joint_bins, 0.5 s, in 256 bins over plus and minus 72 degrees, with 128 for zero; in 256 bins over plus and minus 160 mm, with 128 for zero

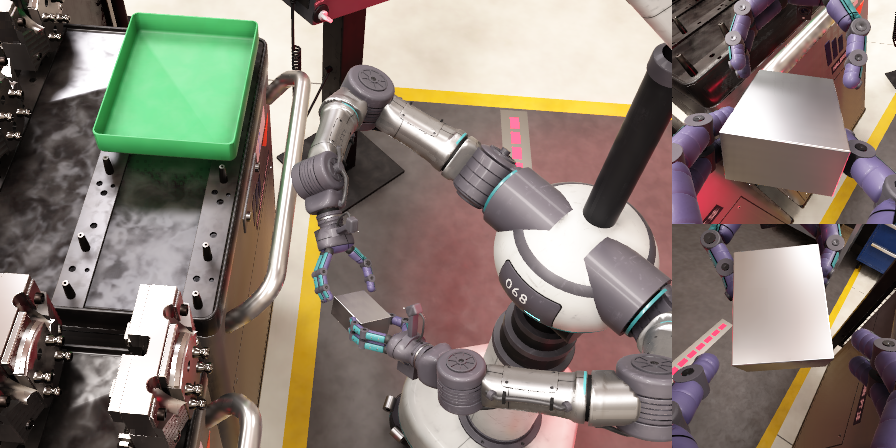R joints 135 71 62 110 146 46 -154, 350 -153 959, 36 83 -43, 92 -23 33, 65, tips 0 -39 96, 8 38 97, -8 38 97. L joints 128 17 58 86 18 -34 -13, 363 -93 963, 2 -93 -38, -92 12 -37, 46, tips 0 30 96, 8 -27 97, -8 -28 96. Torso joints 145. Camera 768 267 1940, -40 -43 -81, -76 65 3

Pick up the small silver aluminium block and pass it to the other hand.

117 123 137 130 122 121 133 126 128 136 128 128 122 128 128 122 128 128 128 128 128 128 128 128 94 128 128 128 128 128 128 128 128 128 129
